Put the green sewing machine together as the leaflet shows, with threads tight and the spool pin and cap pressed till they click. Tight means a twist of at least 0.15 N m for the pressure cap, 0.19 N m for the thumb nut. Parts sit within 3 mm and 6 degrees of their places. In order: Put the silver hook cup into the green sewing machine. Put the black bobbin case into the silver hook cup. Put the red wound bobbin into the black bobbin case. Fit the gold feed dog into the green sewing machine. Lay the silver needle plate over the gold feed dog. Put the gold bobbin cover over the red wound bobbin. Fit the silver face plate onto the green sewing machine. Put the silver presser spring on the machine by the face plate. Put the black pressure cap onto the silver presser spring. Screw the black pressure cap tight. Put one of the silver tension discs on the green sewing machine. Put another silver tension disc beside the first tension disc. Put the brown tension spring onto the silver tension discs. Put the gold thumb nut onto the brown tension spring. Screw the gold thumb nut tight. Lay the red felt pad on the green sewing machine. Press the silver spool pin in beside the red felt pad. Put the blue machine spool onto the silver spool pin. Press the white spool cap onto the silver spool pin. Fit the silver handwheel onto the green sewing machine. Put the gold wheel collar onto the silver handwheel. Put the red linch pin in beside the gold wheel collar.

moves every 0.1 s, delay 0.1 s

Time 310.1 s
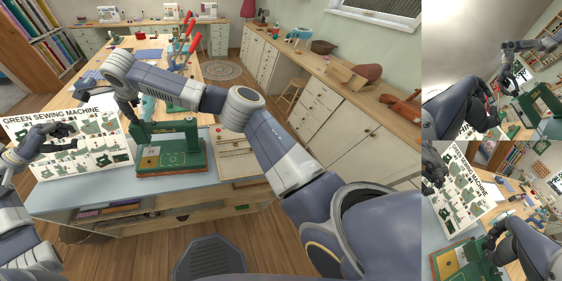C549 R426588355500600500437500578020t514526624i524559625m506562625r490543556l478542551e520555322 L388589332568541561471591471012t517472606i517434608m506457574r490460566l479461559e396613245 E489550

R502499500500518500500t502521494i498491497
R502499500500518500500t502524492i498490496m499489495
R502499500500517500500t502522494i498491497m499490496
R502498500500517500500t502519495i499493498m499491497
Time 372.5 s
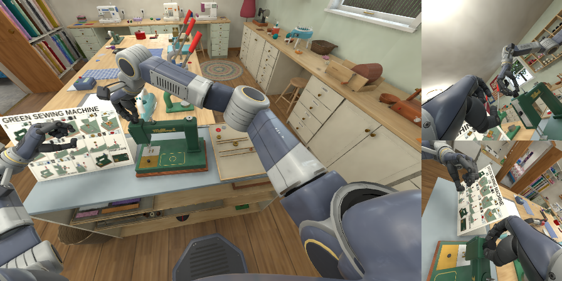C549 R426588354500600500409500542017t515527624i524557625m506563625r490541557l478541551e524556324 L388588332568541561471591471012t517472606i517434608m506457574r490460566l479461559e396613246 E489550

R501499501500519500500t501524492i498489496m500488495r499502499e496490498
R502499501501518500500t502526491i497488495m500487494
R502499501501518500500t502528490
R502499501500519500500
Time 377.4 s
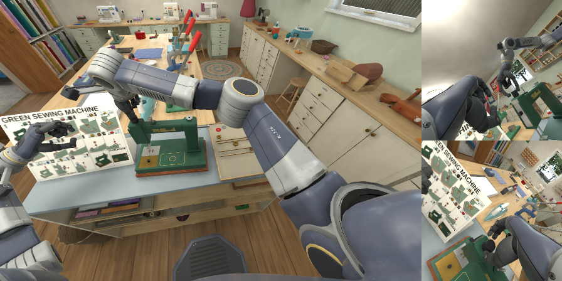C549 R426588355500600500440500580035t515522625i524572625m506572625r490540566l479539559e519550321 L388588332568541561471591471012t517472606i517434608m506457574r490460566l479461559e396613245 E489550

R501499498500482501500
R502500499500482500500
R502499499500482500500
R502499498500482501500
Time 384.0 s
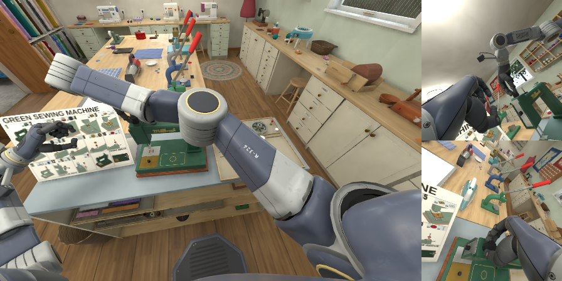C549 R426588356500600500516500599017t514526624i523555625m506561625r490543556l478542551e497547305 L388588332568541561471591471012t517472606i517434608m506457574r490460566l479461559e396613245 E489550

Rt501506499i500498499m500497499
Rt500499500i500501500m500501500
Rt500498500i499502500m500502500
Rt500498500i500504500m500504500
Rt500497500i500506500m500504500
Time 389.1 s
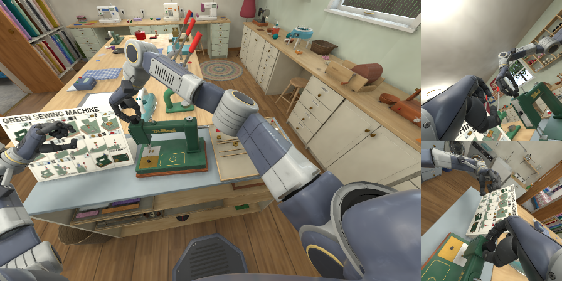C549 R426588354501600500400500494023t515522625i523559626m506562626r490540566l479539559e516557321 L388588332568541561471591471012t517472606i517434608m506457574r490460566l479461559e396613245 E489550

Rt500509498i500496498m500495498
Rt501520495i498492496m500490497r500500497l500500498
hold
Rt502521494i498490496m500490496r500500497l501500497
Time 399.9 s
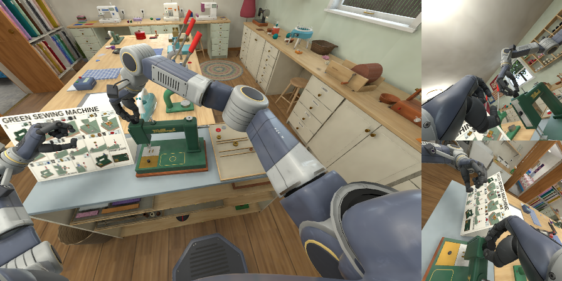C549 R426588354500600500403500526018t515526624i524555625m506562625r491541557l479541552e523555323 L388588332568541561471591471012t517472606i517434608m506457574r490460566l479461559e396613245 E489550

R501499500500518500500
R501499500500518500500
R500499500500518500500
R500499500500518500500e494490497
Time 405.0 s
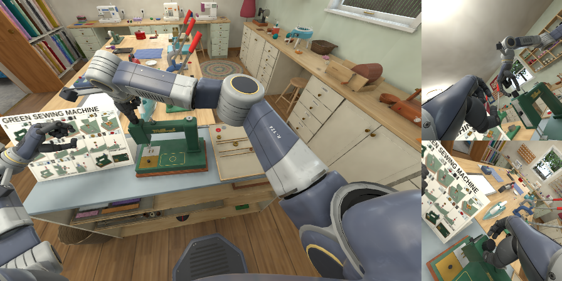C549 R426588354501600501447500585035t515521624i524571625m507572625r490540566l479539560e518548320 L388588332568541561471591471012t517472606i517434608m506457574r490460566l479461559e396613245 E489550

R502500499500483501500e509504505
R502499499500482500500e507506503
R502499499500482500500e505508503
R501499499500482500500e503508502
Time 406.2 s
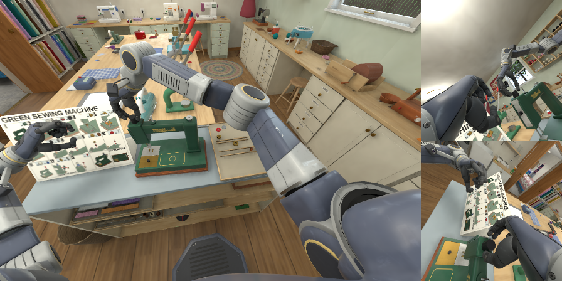C549 R427587354500600500402500519035t515521624i524571625m507572625r490540566l479539560e523555323 L388587332568541561471591471012t517472606i517434608m506457574r490460566l479461559e395612245 E489550

R502499498500485500500
R502500499500489500500
R502499499500493500500
R502499498500497500500
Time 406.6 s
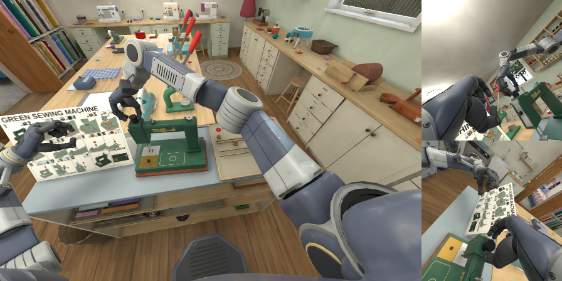C549 R427587354500600500400500496035t515521624i524571625m507572625r490540566l479539560e518555321 L388587332568541561471591471012t517472606i517434608m506457574r490460566l479461559e395612245 E489550

hold
hold
Rm500499500
Rt500505500i500496500m500495500
Rm500495500
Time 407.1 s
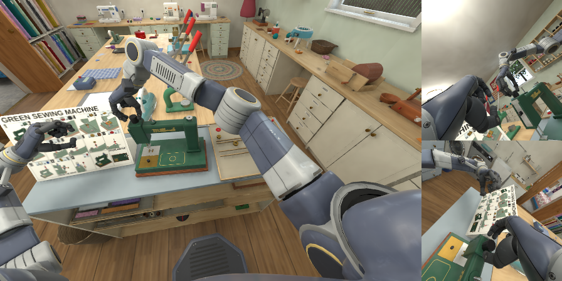C549 R427587354500600500400500494035t515521624i524571625m507572625r490540566l479539560e518555321 L388587332568541561471591471012t517472606i517434608m506457574r490460566l479461559e395612245 E489550

Ri500496500m500495500
Rt500501500i500496500m500495500
Rt500499500i500496500m500495500
Ri500496500m500495500
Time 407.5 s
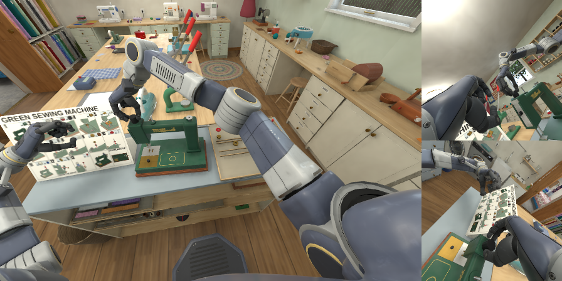C549 R427587354500600500400500494025t515525624i524565625m507565626r490540566l479539560e518555321 L388587332568541561471591471012t517472606i517434608m506457574r490460566l479461559e395612245 E489550

Ri500496500m500500499
R502499499i500496500
Ri500496500
Ri500496500
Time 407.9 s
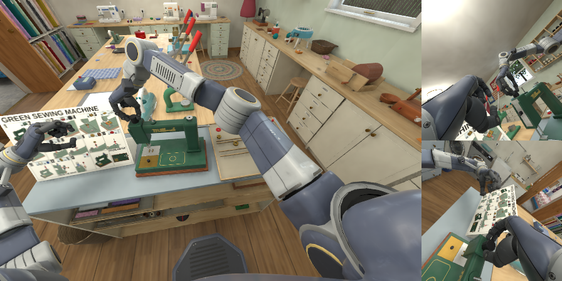C549 R427587354500600500400500494024t515524624i524561625m507565625r490540566l479539560e518555321 L388587332568541561471591471012t517472606i517434608m506457574r490460566l479461559e395612245 E489550

Ri500495500
Rt500507499i499498499m500498499
Rt501514497i499495498m499495498r500500497l500500497
Rt501514497l501500497
Rt501514497i499494498m500495499r500500497
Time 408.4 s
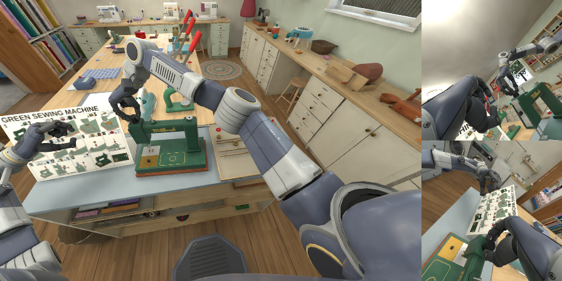C549 R427587354500600500400500494021t515526624i524559625m506564624r490540565l479539559e518555321 L388587332568541561471591471012t517472606i517434608m506457574r490460566l479461559e396612245 E489550

Rt501515496i498492497m500493498r500500497l501501497
Rt501518495i498491496m500492497
R501499499500502500500r500500497
R501499499500506500500t501520495i498490497m500490497r500500497l500500498e504496502
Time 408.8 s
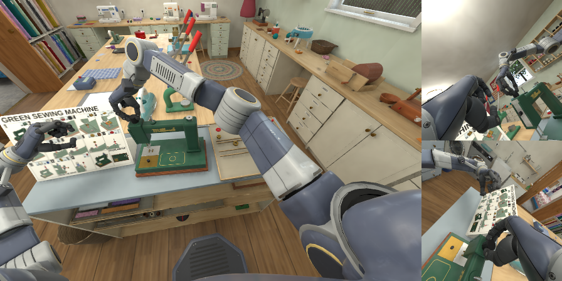C549 R427587354500600500400500494019t515527624i523559625m506563625r490540561l479540555e518555321 L388587332568541561471591471012t517472606i517434608m506457574r490460566l479461559e395612245 E489550

R501499499500511500500t501523493i498489496m500489496l500500498e509498503
R501499499500515501500t502525492i498488496m499488496r500501497l500500498e511500504
R501499500500517501500t502523492i498490496m499489495l500501498
R501499500500518500500t502520494i499491497m499490496
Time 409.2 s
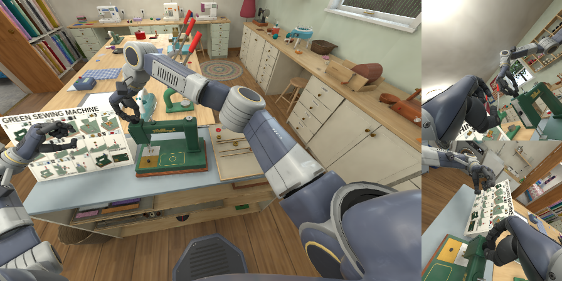C549 R427586354500600500401500513018t514527624i524557625m506563625r490540558l479540552e522554323 L388587332568541561471591471012t517472606i517434608m506457574r490460566l479461559e395612245 E489550

R501499500500518500500r500501499
R502499500500518500500t503523493i498490497m500489496l500501499
R501499500500518500500t503520494i498492497m500490496r500501499
R501499500501518500500r499501499
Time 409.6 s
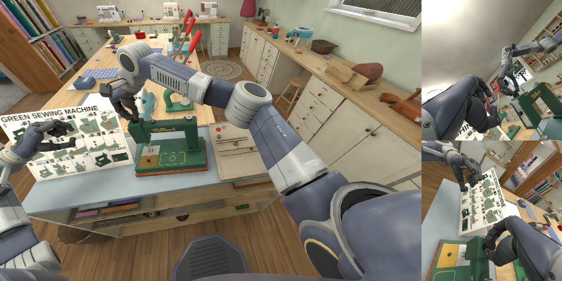C549 R427586354500600500407500536018t514527624i524557625m506563625r490541557l479541551e524553324 L388587332568541561471591471012t517472606i517434608m506457574r490460566l479461559e395612245 E489550

R501499500501518500500r499501499
R501499500500518500500
R501499500500518500500r500501500
R501499500500518500500e492490496
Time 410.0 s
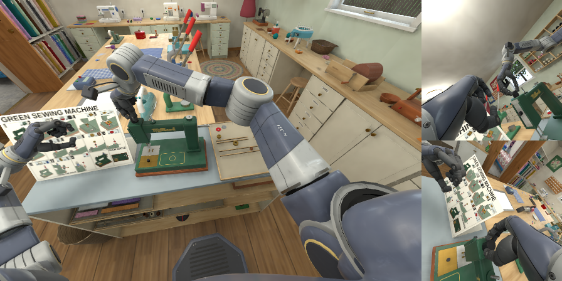C549 R426586354500600500420500560018t515527624i524557625m507563625r490542556l478542551e524550323 L388587332568541561471591471012t517472606i517434608m506457574r490460566l479461559e395612245 E489550

R501499499500518500500
R501499500500518500500t503523492i498491496m499489495
R501499500500518500500t502520494i498492497m499490496
R501500500500518500500
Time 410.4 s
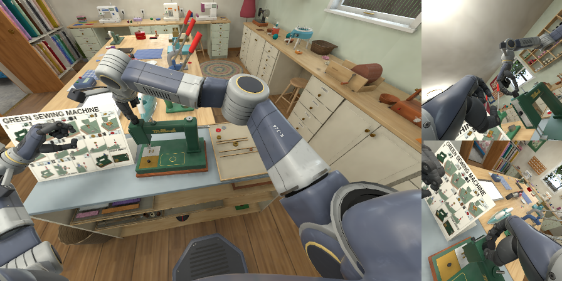C549 R426588354500600500439500580018t515527624i524557625m507563625r490543556l478542551e520548321 L388589332568541561471591471012t517472606i517434608m506457574r490460566l479461559e396613245 E489550

R501500500500518500500
R501499500500518500500t503521493m499489495
R501499500500517500500t503524492i498491497m499488495
R501499499500517500500t503520494i498493498m500490496e482496488
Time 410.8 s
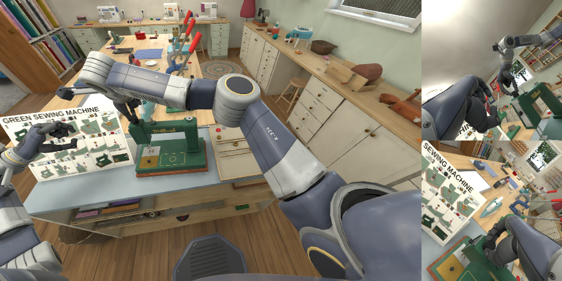C549 R426588355500600500467500594018t514527624i524557625m506563625r490543556l478542551e512546317 L388588332568541561471591471012t517472606i517434608m506457574r490460566l479461559e396613245 E489550

R502499499500518500500t503523493i498492497m500489495e481496486
R502500499500518500500t503520494i498493497m500490496e480499486
R502500499500518500500
R502500499500518500500
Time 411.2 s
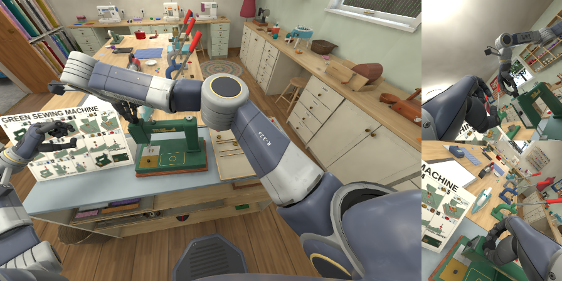C549 R426587355500600500490500599018t514527624i523557625m506563625r490543556l478542551e507545313 L388588332568541561471591471012t517472606i517434608m506457574r490460566l479461559e396612245 E489550

R502500499500515499500
R502500498500511499500
R502500498500507500500
Rt503521493i499491497m500488495
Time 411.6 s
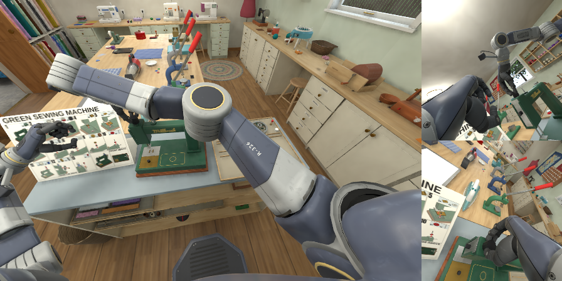C549 R426588355500600500512500599018t514528624i523558625m506563625r490543556l478542551e499546306 L388588332568541561471591471012t517472606i517434608m506457574r490460566l479461559e396613245 E489550

Rt503523492i499490496m499487494
Rt504526491i498489496m499486494
Rt503523492i498490496m499487494
Rt503519494i498493497m500489495
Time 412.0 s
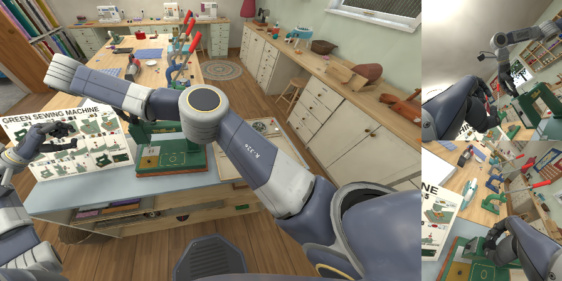C549 R426588355500600500515500599017t515528624i524557625m505563625r490543556l478542551e498546306 L388588332568541561471591471012t517472606i517434608m506457574r490460566l479461559e396613245 E489550

Rt503520494i498492497m500488495
Rt501510498i499496499m500494498
Rt499500500i500499500m499500500
Rt500498500i500501500m500501500
Rt500498500i500503500m500503500
Rt500497500i500504500m500503500
Rt500493500i500512500m500508500r500499502l500499502
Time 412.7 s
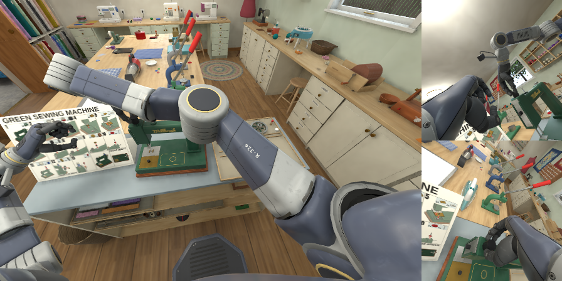C549 R426588355500600499515500599023t514526624i524560625m505566625r490543556l478542551e498546306 L388588332568541561471591471012t517472606i517434608m506457574r490460566l479461559e396613245 E489550

Rt501496500i500512500r500497504l500499503
Ri500508500m501504500r500498506l501498506
Rm501500500r500499504l500499504
hold
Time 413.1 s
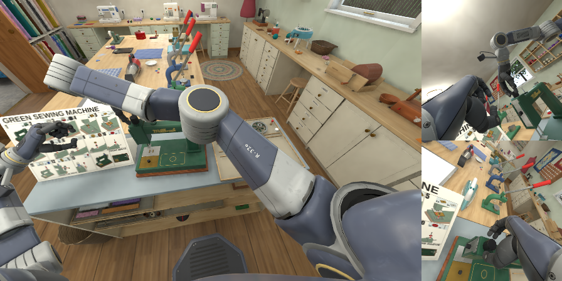C549 R426588355500600499515501599036t515521624i524572625m505573625r490540560l478540554e498546306 L388588332568541561471591471012t517472606i517434608m506457574r490460566l479461559e396613245 E489550

R502500499501498500500r500500502l500500502
R503501499501494500500r500500502
R504501498500489500500r500500502
R504500498500485500500r500500502l500500502
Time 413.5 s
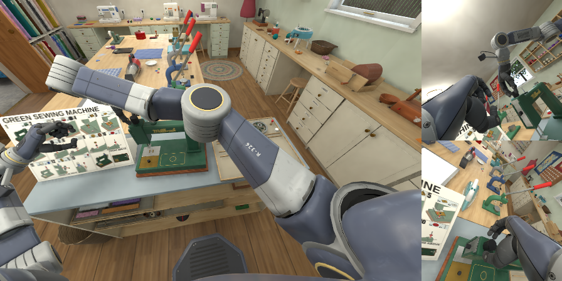C549 R426589355500600500511500599036t515521624i524572625m506572625r490540563l478540557e500546308 L388588332568541561471591471012t517472606i517434608m506457574r490460566l479461559e396613245 E489550

R503499498500483501500r500500502
R502499499500482501500r500500502e518498513
R501499499500482500500l501499501e516498511
R501499498500483500500e515501510
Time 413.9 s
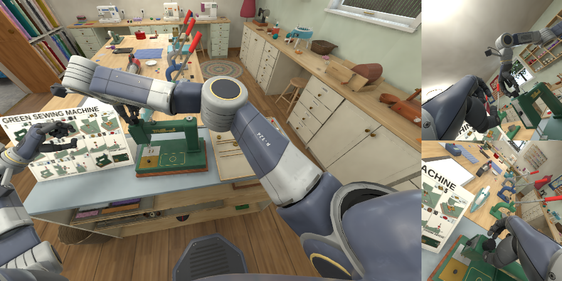C549 R426588355500600501482499598036t515521624i524572625m506572625r490540566l478540559e510545316 L388588332568541561471591471012t517472606i517434608m506457574r490460566l479461559e396612245 E489550

R501499498499483500500
R502500499499482500500
R502499499500482501500
R502499499500482501500
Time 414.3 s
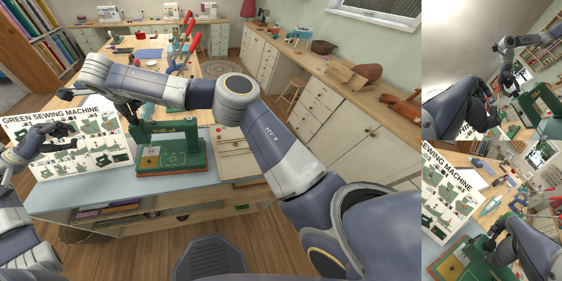C549 R427589355500600500457500590036t515521624i524572625m506572625r490540566l479539560e517547320 L388588332568541561471591471012t517472606i517434608m506457574r490460566l479461559e396613245 E489550

R502499498500482500500
R502499498500482500500
R501500498500482500500e509504504
R501500498500483500500
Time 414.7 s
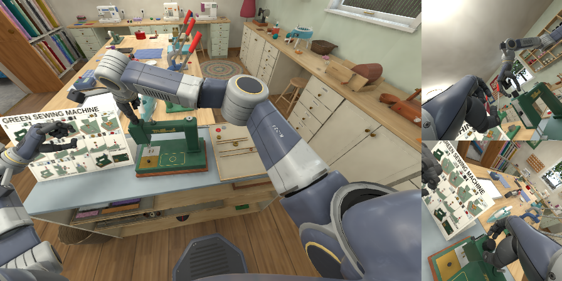C549 R427589354500600500436500577036t515521624i524572625m506572625r490540566l479539560e521549322 L388588332568541561471591471012t517472606i517434608m506457574r490460566l479461559e396613245 E489550

R502498499500483501500
R502499498500482501500
R502500499500482500500
R502500499500482500500
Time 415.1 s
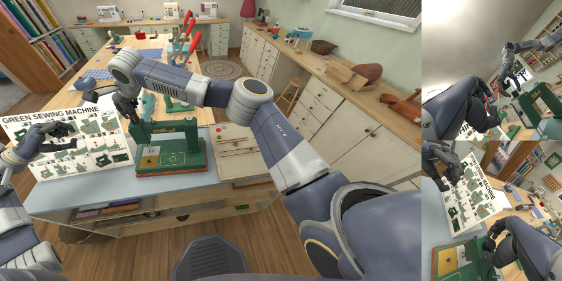C549 R427588354500600500418500557036t515521624i524572625m506572625r490540566l479539560e525551324 L388588332568541561471591471012t517472606i517434608m506457574r490460566l479461559e396613245 E489550

R502499498500482500500
R502499498500482500500
R502499498500482500500
R502499498500482500500
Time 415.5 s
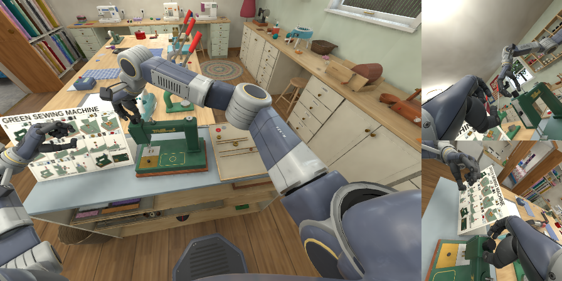C549 R427588354500600500405500533036t515521624i524572625m506572625r490540566l479539560e524555324 L388588332568541561471591471012t517472606i517434608m506457574r490460566l479461559e396613245 E489550

R502499499500482500500
R502499499500483500500
R502499499500485500500
R502499499500488500500
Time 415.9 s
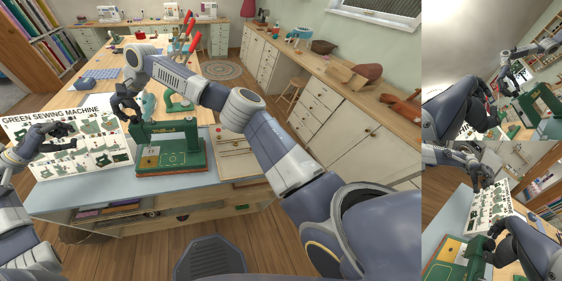C549 R427588354500600500400500503036t515521624i524572625m506572625r490540566l479539560e519556322 L388588332568541561471591471012t517472606i517434608m506457574r490460566l479461559e396613245 E489550

R502499499500493500500
hold
hold
Rt500501500
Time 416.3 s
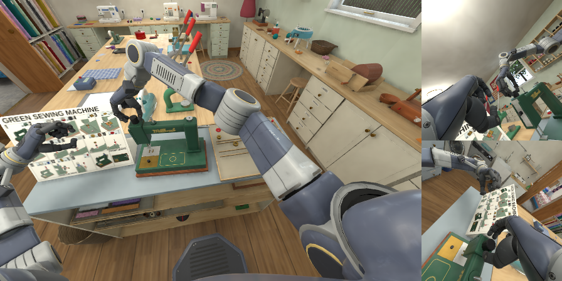C549 R427588354500600500400500495036t515521624i524572625m506572625r490540566l479539560e518556321 L388588332568541561471591471012t517472606i517434608m506457574r490460566l479461559e396613245 E489550

Rt500505500i500495500m500496500
hold
Rt500504500i500495500m500496500
Rt500504500i500495500m500496500
Rt500499500i500495500m500496500
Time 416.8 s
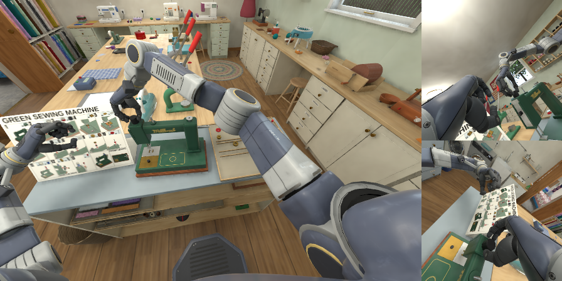C549 R427588354500600500400500495027t515525624i524567625m506568625r490540566l479539560e518556321 L388588332568541561471591471012t517472606i517434608m506457574r490460566l479461559e396613245 E489550

Ri500495500m500496500
Ri500495500m500495500
Ri500495500m500501500
Ri500494500m500501500
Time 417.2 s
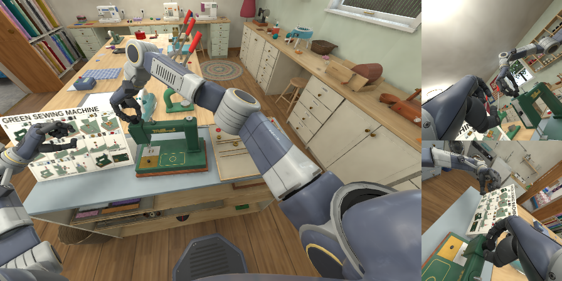C549 R427588354500600500400500495023t515524624i524560626m506564625r490540566l479539560e518556321 L388588332568541561471591471012t517472606i517434608m506457574r490460566l479461559e396613245 E489550

Rt500508499i499497499m500497499l500500499
Rt501518496i498493497m500491497r500500497l500500498
Rl501500497
Rt501514496r500500497
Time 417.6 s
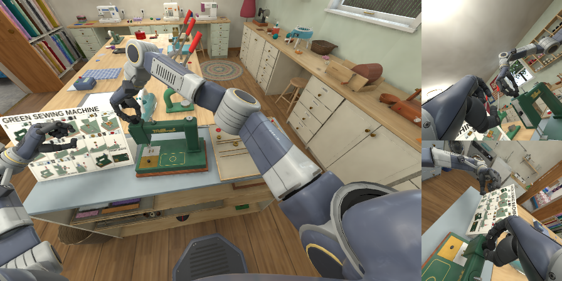C549 R427588354500600500400500495020t515526624i524560625m506563625r490540564l479539558e518556321 L388588332568541561471591471012t517472606i517434608m506457574r490460566l479461559e396613245 E489550

Rt501516496i498491497m499492497r500500497l501501497
Rt502518494i498490496m499490496r500500497
Rr500500497l500500498
Rr500500497l500500498
R502499499500502500500t502518495l500500498e501496500
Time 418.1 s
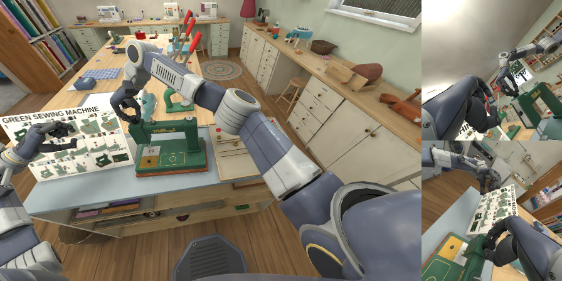C549 R427588354500600500400500495019t515527624i524559625m506563625r490540561l479539555e518556321 L388588332568541561471591471012t517472606i517434608m506457574r490460566l479461559e396613245 E489550

R502499499500506500500r500501497l500501498
R502499499500510501500
R502499499500515501500
R502499499500518500500r500501499l500501499
